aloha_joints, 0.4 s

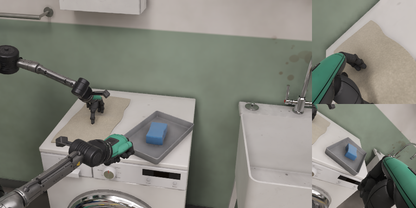R joints 67 108 -58 131 102 -27 -6, 457 -303 153, 31 16 -94, 83 44 35, 0, tips 21 44 80, 18 45 124, 6 44 74, -10 40 66, -23 39 60. L joints 104 33 -107 89 56 -83 105, 612 174 17, 2 1 -100, -74 -68 -2, 82, tips 15 4 124, 24 -91 125, 6 -96 125, -10 -40 66, -21 -39 60. Torso joints 213. Camera 83 -991 788, 52 70 -49, 81 -58 3
[1.816, 0.575, -1.874, 1.558, 0.982, -1.448, 1.834, 0.85, 0.015, 0.004, 0.124, 0.024, -0.091, 0.125, 0.006, -0.096, 0.125, -0.010, -0.040, 0.066, -0.021, -0.039, 0.060, 1.177, 1.881, -1.020, 2.284, 1.785, -0.471, -0.100, 0.00, 0.021, 0.044, 0.080, 0.018, 0.045, 0.124, 0.006, 0.044, 0.074, -0.010, 0.040, 0.066, -0.023, 0.039, 0.060, 0.213]

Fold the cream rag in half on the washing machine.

[1.811, 0.571, -1.880, 1.552, 0.973, -1.445, 1.838, 0.66, 0.015, 0.002, 0.125, 0.024, -0.085, 0.126, 0.006, -0.088, 0.125, -0.010, -0.040, 0.066, -0.021, -0.039, 0.060, 1.176, 1.878, -1.018, 2.282, 1.782, -0.474, -0.098, 0.00, 0.021, 0.044, 0.080, 0.017, 0.047, 0.124, 0.006, 0.044, 0.075, -0.010, 0.040, 0.066, -0.022, 0.039, 0.060, 0.212]
